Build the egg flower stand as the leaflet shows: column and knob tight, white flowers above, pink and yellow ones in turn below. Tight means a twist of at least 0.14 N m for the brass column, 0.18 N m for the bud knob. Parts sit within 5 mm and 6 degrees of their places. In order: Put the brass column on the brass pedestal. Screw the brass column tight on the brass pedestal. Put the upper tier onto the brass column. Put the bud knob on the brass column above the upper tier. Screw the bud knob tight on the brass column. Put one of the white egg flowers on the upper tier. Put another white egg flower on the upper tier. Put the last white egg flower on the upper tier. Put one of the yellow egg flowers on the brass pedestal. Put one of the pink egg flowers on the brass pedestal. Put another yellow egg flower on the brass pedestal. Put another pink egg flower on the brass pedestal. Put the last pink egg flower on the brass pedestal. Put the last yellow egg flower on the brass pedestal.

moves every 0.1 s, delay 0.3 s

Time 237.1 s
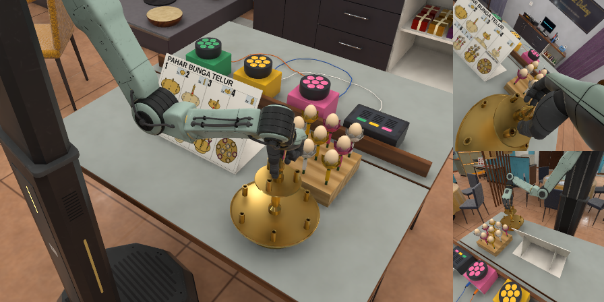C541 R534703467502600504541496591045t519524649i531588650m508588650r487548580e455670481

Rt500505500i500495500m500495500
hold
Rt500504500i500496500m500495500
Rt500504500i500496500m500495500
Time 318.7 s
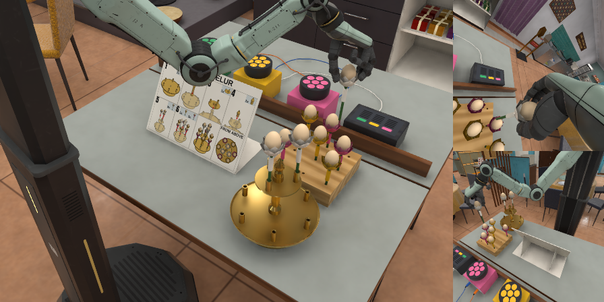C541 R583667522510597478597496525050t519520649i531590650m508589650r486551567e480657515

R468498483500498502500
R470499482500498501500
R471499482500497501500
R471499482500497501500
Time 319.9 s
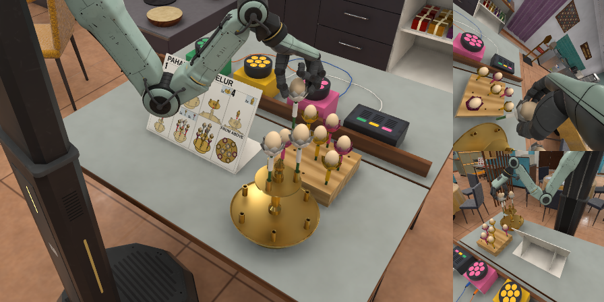C541 R544664499512597480593496537050t520520649i531590650m508589650r486551567e456673502

R481505472
R485505476
R489504483
R494502491
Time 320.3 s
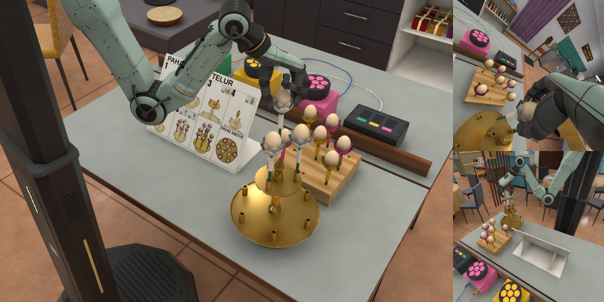C541 R534665487513597480592496540050t520520649i531590650m508589650r486551567e449676497

hold
hold
hold
hold
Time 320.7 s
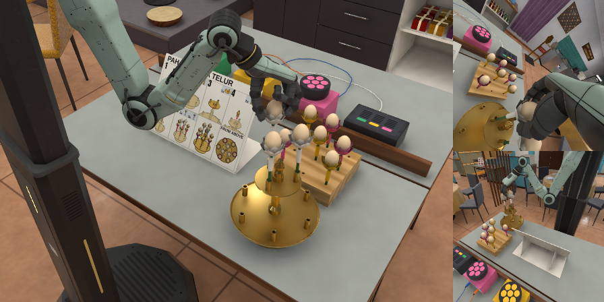C541 R529667479512597480591497540050t520520649i531590650m508589650r486551567e445677494

hold
hold
R500501501
R502502502501500501500
R502502502
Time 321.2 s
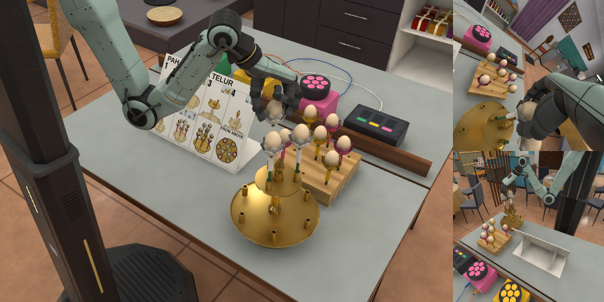C541 R529667479512597480592497540050t520520649i531590650m508589650r486551567e445677494

R501501502
R501502501
R501504501
R500505500
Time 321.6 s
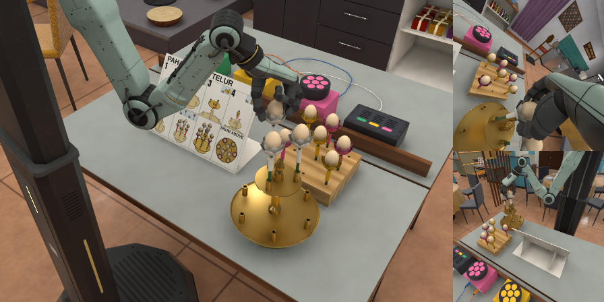C541 R529668480511598481592498540050t520520649i531590650m508589650r486551567e446676494

R500504500
R500504500
R499504500
hold
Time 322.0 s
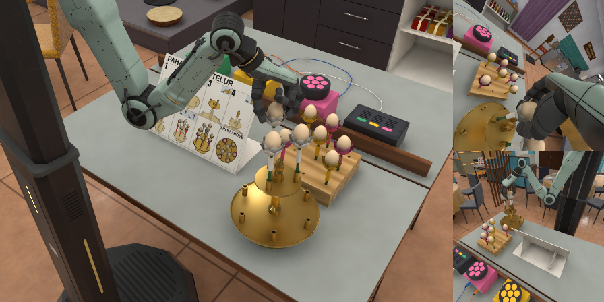C541 R530670480511598481592498540050t520520649i531590650m508589650r486551567e445677495

hold
hold
hold
hold
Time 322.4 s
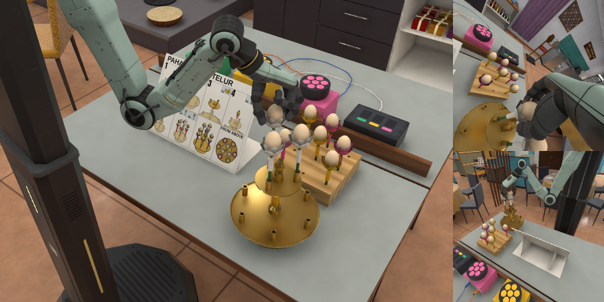C541 R529671480511598481592498540050t520520649i531590650m508589650r486551567e444677495

R501501500
R501503500
R500506500
R499507500
R499507500
R500506500
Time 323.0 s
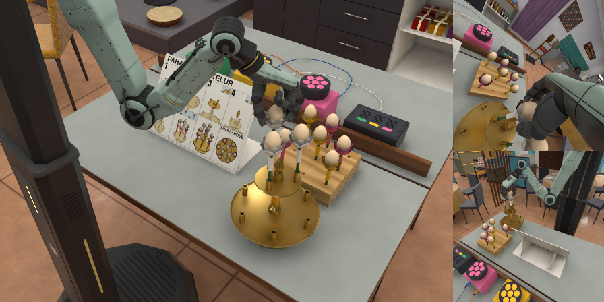C541 R530672480511598481592498540050t520520649i531589650m508589650r486551567e443677495

R500507500
R499507500
R500505500
R501502500
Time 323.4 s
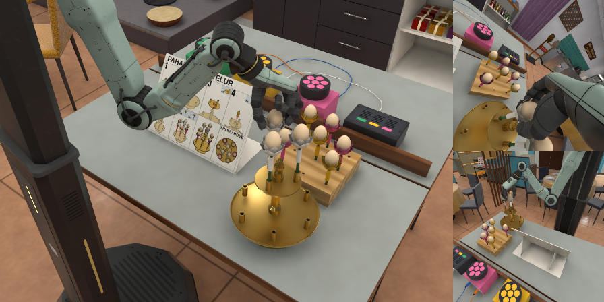C541 R530675480511598481592497540050t520520649i531590650m508589650r486551567e441678496

hold
R500500500
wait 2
Rt500508499i500496500m500496499
Rt499500500i500499500m500499500
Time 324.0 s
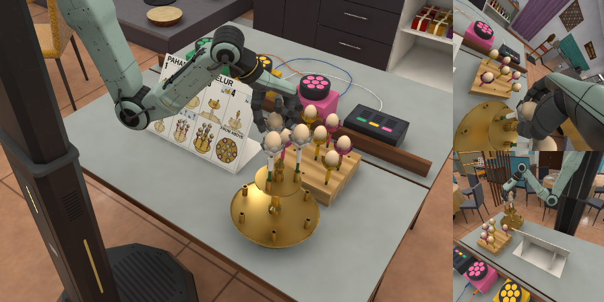C541 R530677480511598481592498540050t520520649i531589650m508589650r486551567e440679497

Rt500499500i500501500m500501500
hold
Rt501500500i500501500m500501500
Rt500499500i500501500m500501500
Rt500495500i500506500m500506500r500500501
Rt500492500i499509500m500509500r500498506
Rt500495500i499507500m500507500r501499506
Rt500499500r501499506
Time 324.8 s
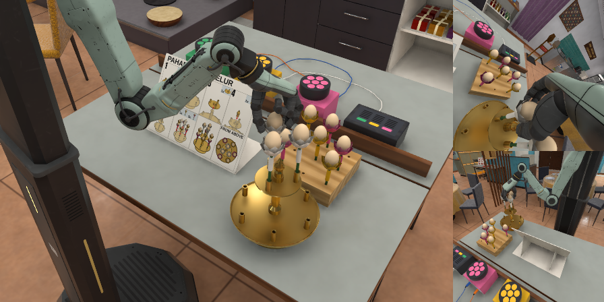C541 R530677480511598481592498540055t519518649i531592650m508591650r486551567e440679497

Rr501499506
Rr500499506
Rr500499504
hold
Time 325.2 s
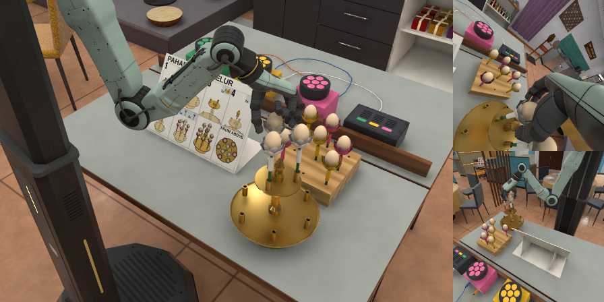C541 R530677480511598481592498540068t519512649i530599650m508599650r487550574e440679497

Rr500500501
hold
hold
hold
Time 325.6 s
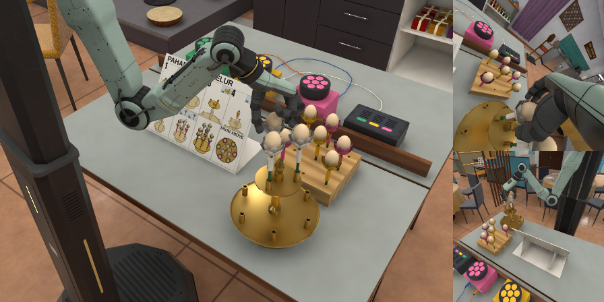C541 R530677480511598481592498540067t519513649i530599650m508599650r487549579e440679497

R499491502
R499481504
R500471511499501499500
R502468518498503499500
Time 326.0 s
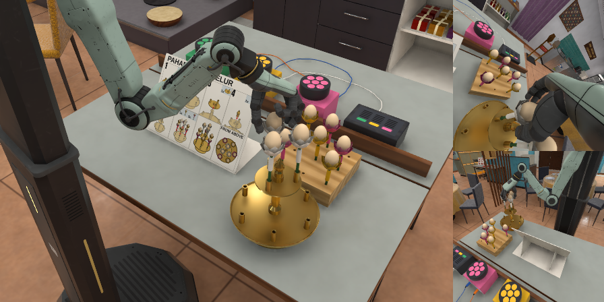C541 R530677480511598481592498540067t519513649i530599650m508599650r487549580e440679497

R508476523496506499500
R515490526496509499500
R521500525496512499500
R526505521496513499500
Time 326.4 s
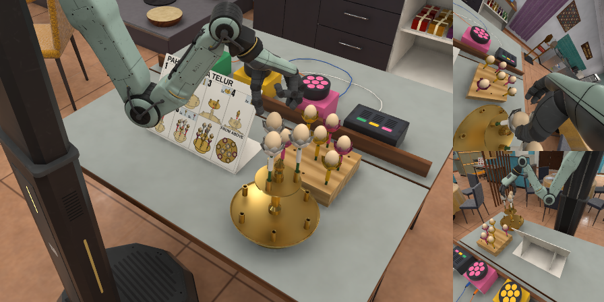C541 R530665486512597478593497537067t519513649i530599650m508599650r487549580e446677497

R529509516496514499500
R531512513496514499500
R532514511496513498500
R532515509496513498500
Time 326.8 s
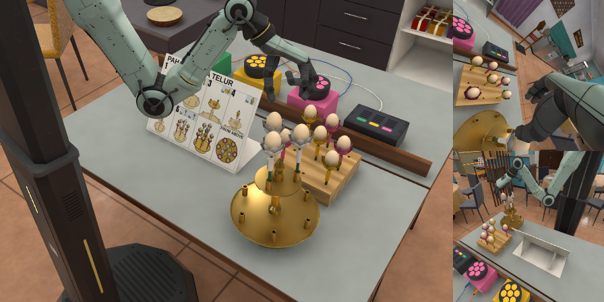C541 R540665496508595470598498519067t519513649i530599650m508599650r487549580e452675504

R532518508496514499500
R533522506496514500500
R535525505497513500500
R535528504497512500500
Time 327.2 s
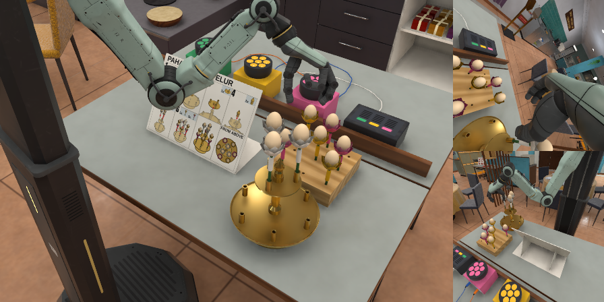C541 R554671500501593464600498498067t519513649i530599650m508599650r487549580e458672510

R531530503497511499500
R528532501497510499500
R523533501498510500500
R519533501498510500500
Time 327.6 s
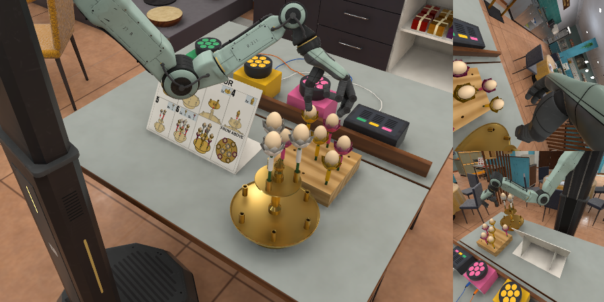C541 R569682502492591460598499478067t519513649i530599650m508599650r487549580e467666515

R515535500498510499500
R508538500498509499500
R503538500499508499500
R500534499500506499500
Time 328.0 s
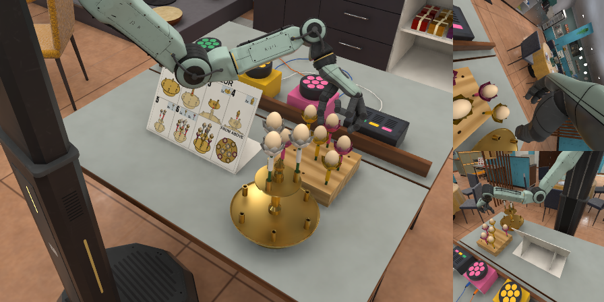C541 R578696503485590458593499463067t519513649i530599650m508599650r487549580e476659518

R500528498500504500500
R499523497
R498519496
R497517496
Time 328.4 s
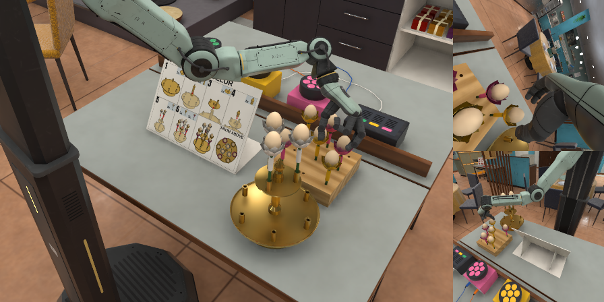C541 R580711503480589459588498453067t519513649i530599650m508599650r487549580e481655520

R498514496
R498514496
R498514496
R499511497
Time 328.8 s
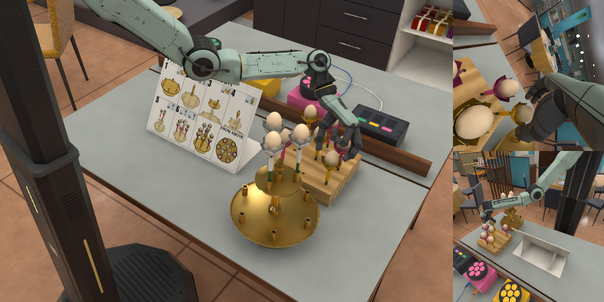C541 R579720502479589459588498452067t519513649i530599650m508599650r487549580e481654520

R499507498
R499503499
hold
hold
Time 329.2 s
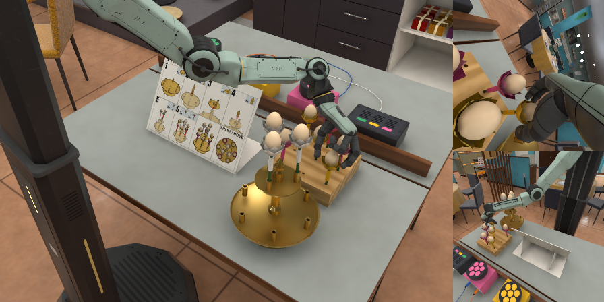C541 R579725500480589459588498452067t519513649i530599650m508599650r487549580e482654519

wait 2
R501498500t500503500i500498500m500497500
R501497500t500505500i500496500m500495500
R500497500m500495500
Rt500504500i500495500m500495500
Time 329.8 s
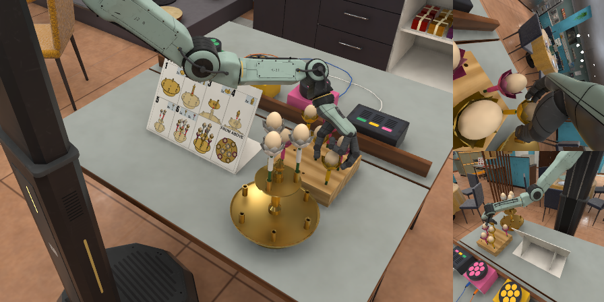C541 R578725500480589459588498452067t519513649i530599650m508599650r487549580e481654519

Rt500504500i500495500m500495500
Rt500499500i500495500m500499500
Ri500494500
Ri500494500
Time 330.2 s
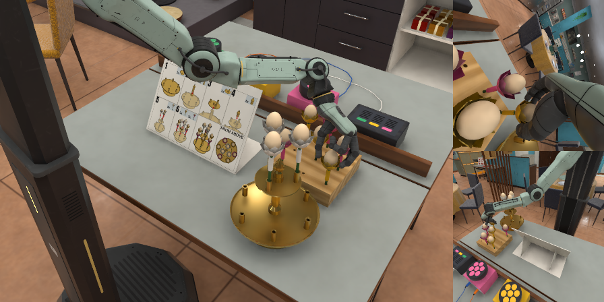C541 R579725500480589459588498452057t520517649i530594650m508594650r487549580e481655519

Ri500494500
Rt500504499i500498499m500498499
Rt500510499i500497499m500495499r500500498
Rt501516498i500495498m500493498r500500496
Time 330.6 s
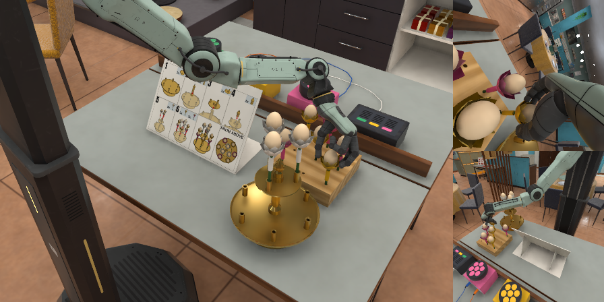C541 R579725500480589459588498452056t520516649i530588650m508593650r487549580e481654519

Rt501516498i499493498m500493498
Rt501516498i499491499m500492498r500500496
Rr500500497
Rr500500497
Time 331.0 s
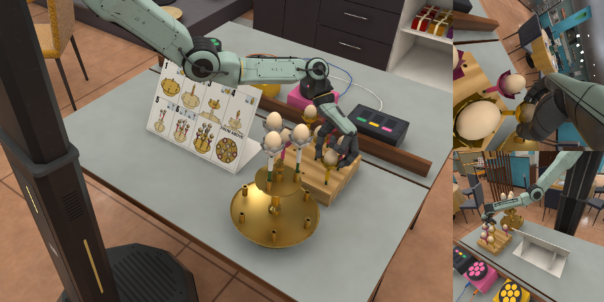C541 R579725500480589459588498452052t520518649i531588650m508592650r487549577e481654519

Rr500500497
hold
R500499500r500501497
R500497500
R501493500r500501497
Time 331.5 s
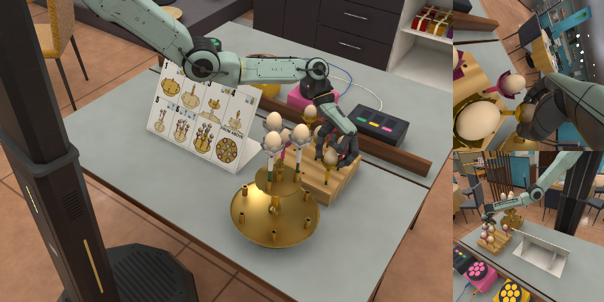C541 R579725500480589459588498452051t520519649i531587650m508591649r487549572e481655519

R501489500
R500487500r500501498
R500485500
R500485500
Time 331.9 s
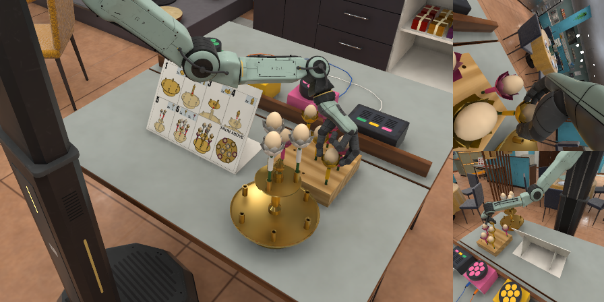C541 R579723500480589459588498452051t519519648i531587650m508591649r487550569e481655519

R500485500
R499484500
R499475500
R499466501
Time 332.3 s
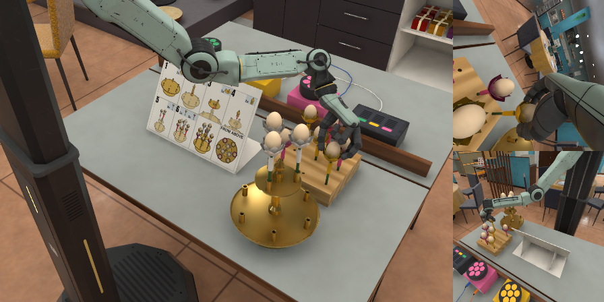C541 R579716500480589459588498452051t519519648i531587650m508591649r487551568e480656519

R499461500
R498463500
R499477499
R500492500
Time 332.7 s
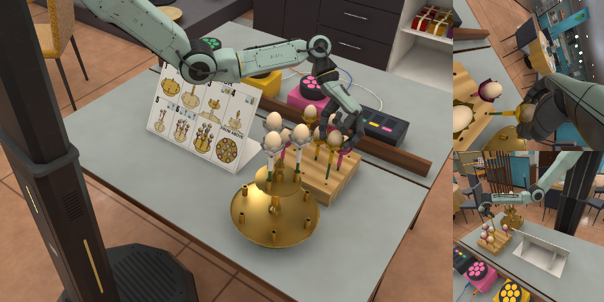C541 R579704500480589459588497452051t519519648i531587650m508591649r487551568e479657518

hold
hold
hold
hold
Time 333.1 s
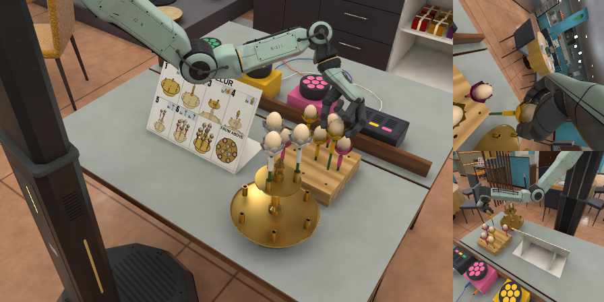C541 R578696500480589459588498452051t519519648i531587650m508591649r487551568e480656518

R501500494500503500500t503516498r500501500
R503500488500507500500
R504500482500510500500
R504500477500512499500
R503500475500513499500
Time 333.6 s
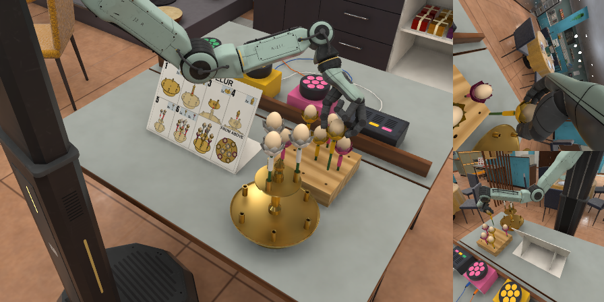C541 R578696499479589459587498450051t519519648i531587650m508591649r487551568e481655518

R501499476500513500500
R500498476500513500500
R499498475499513500500
R496498477499513500500
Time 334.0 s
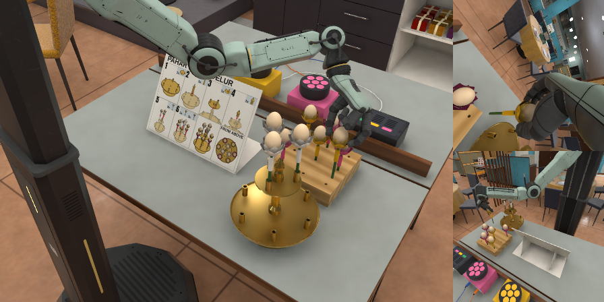C541 R580696490473589464577497436051t521518649i531587650m508591649r487552568e487650515

R493499479500514500500
R491500480500514500500
R490501479500513500500
R489502478500513500500
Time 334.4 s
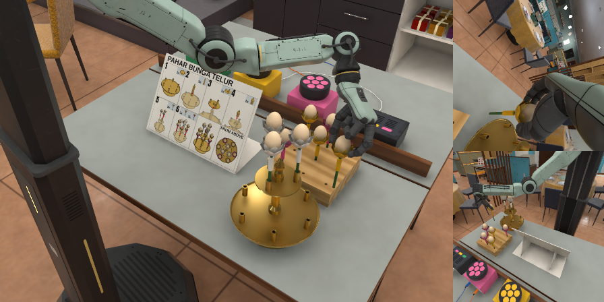C541 R579696480466589469562497422051t521518649i531587650m508591649r487552568e493643511

R488502476500513500500t500516498m500493499
R487502476500513500500
R486502477500513500500
R486502478499513500500
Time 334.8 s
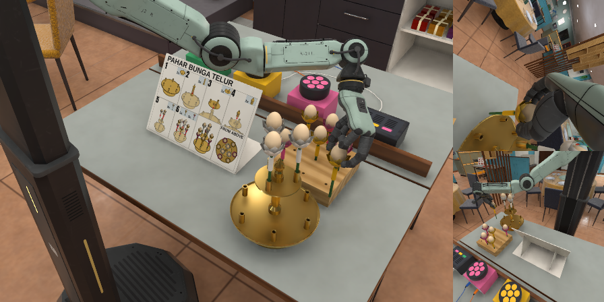C541 R575697470460589477545497410051t521518649i531587650m508591649r487552568e496638506

R483503479499513501500
R481504481500513500500
R480505483500512500500
R481505488500508500500
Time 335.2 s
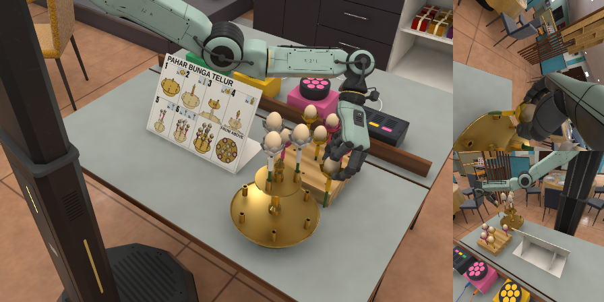C541 R569698460457589486526497403051t519519648i531587650m508591650r487552568e498635500

R484504494500505501500
R491502499
hold
hold
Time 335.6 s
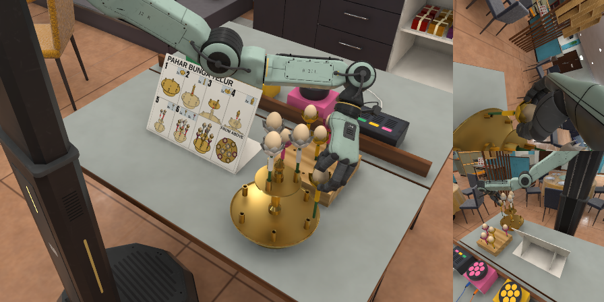C541 R561700453455589493509497400051t519519648i531587650m508591650r487552568e495638495

Rt502514498i499492498
hold
hold
hold
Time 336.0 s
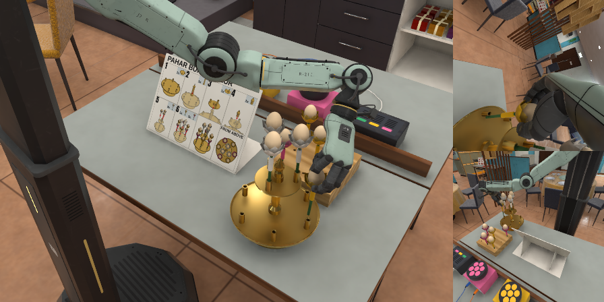C541 R559701453454589494507497400050t519520648i531586650m508591650r487552568e494640495

R500500500499500500500
R501500500498500500500
R501500501497500500500
R501500501496500500500
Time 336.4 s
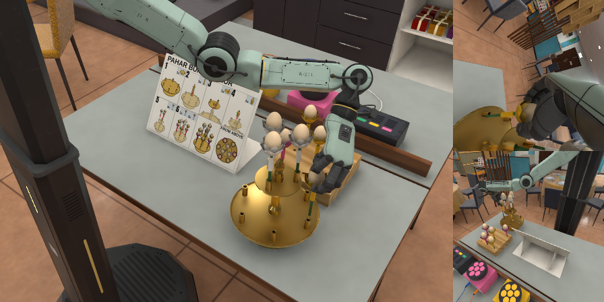C541 R559701453454589494507497400049t520520648i531586650m508591650r487552568e494640495

R500500501496500501500
R500500501496500501500
R500500500497500501500
R500500500498500501500
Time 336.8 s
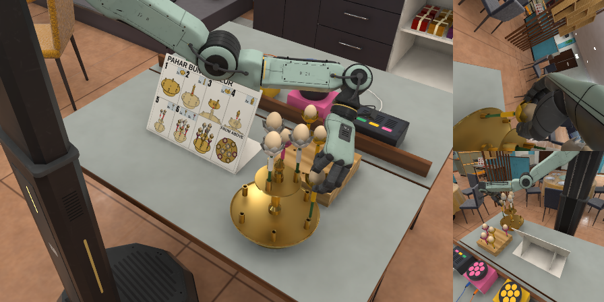C541 R559701453454588490507493401049t520520648i531586650m508591650r487552568e495639496

hold
hold
hold
hold
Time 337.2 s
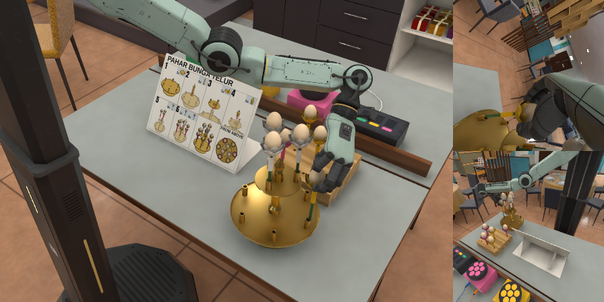C541 R559701453452587486507488401049t520520648i531586650m508591650r487552568e496637497

hold
R500501499
R499502499
R498501500501500500500
R498502500
R499502500501500501500
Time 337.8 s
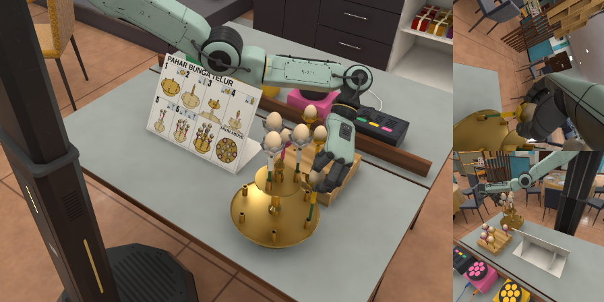C541 R559701453452587486507488401049t520520648i531586650m508591650r487552568e497637497

R499503500
R500504500
R499505500
R500503500
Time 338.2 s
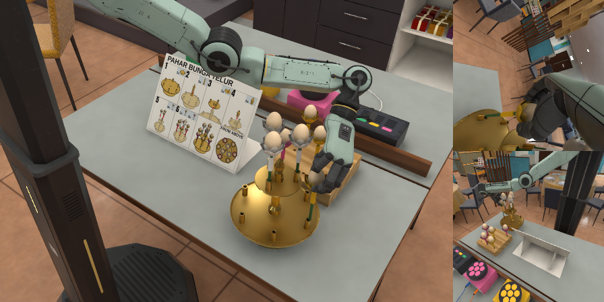C541 R559701453452587487507489401049t520520648i531586650m508591650r487552568e496637497

R499503501
hold
R500501501
hold
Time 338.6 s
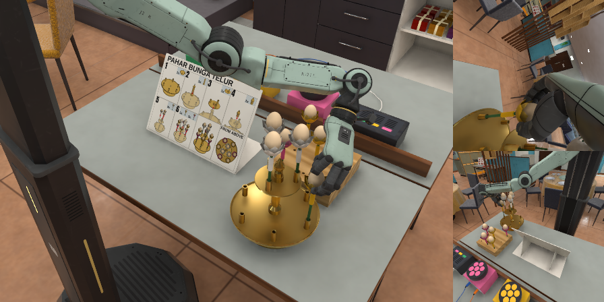C541 R558703452451587487507489401048t521520648i531586650m508590650r487552568e497637497

hold
hold
R500501500500499500500
R500503500
